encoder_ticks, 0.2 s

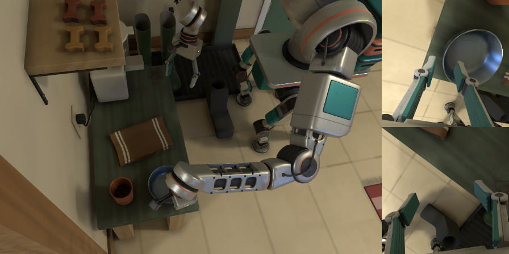R joints 133 10 -100 105 -133 84 -154, 600 58 142, 16 19 -97, 74 -67 -1, 100. L joints 83 49 -18 78 105 -125 58, 706 528 106, 3 -15 -99, 17 -97 16, 35. Torso joints 16. Camera 792 825 1080, -17 -49 -86, -98 21 7
3556,2167,908,3243,530,3004,298,100,2990,2605,1839,2931,3237,628,2706,35,16

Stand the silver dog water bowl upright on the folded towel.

3556,2167,908,3242,530,3004,298,100,2979,2594,1842,2923,3212,648,2688,35,16
